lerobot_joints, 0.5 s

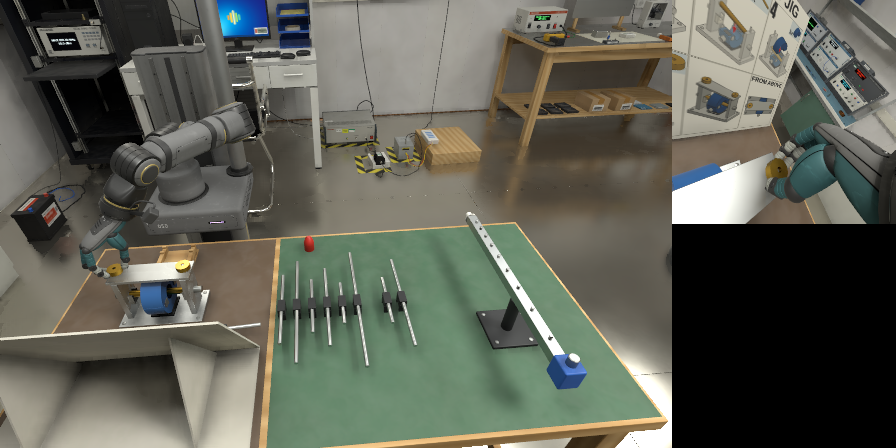R joints 110 -69 82 98 48 64 35, 517 0 135, 0 1 -100, 47 -88 -1, 21, tips 11 22 104, 18 55 106, 4 55 105. Torso joints 484. Base. Camera 1095 401 637, -80 5 -60, 9 100 -2
{"j1.pos": 110.2, "j2.pos": -68.9, "j3.pos": 81.7, "j4.pos": 98.0, "j5.pos": 48.2, "j6.pos": 63.8, "j7.pos": 34.9, "grip.pos": 26, "thumb_x.pos": 10.9, "thumb_y.pos": 21.9, "thumb_z.pos": 104.3, "index_x.pos": 18.5, "index_y.pos": 55.4, "index_z.pos": 105.6, "middle_x.pos": 3.5, "middle_y.pos": 55.4, "middle_z.pos": 105.0, "t1.pos": 484.3, "forward.pos": 0.0, "left.pos": 0.0, "turn_left.pos": 0.0}

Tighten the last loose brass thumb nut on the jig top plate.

{"j1.pos": 129.7, "j2.pos": -70.7, "j3.pos": 89.8, "j4.pos": 67.5, "j5.pos": 34.9, "j6.pos": 97.4, "j7.pos": 87.3, "grip.pos": 26, "thumb_x.pos": 11.0, "thumb_y.pos": 21.3, "thumb_z.pos": 103.6, "index_x.pos": 19.0, "index_y.pos": 55.7, "index_z.pos": 105.5, "middle_x.pos": 3.3, "middle_y.pos": 56.7, "middle_z.pos": 105.2, "t1.pos": 484.3, "forward.pos": 0.0, "left.pos": 0.0, "turn_left.pos": 0.0}
